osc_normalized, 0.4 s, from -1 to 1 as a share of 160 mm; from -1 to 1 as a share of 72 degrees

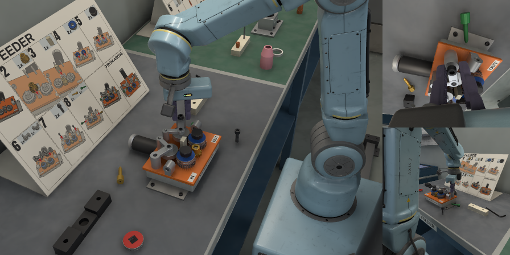R 413 116 85, 0 1 -100, -87 -49 0, 18. Camera 63 773 698, 33 -68 -66, -91 -41 -3

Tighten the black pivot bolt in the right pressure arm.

[-0.031, 0.024, -0.001, -0.003, -0.004, 0.604, 0.50]
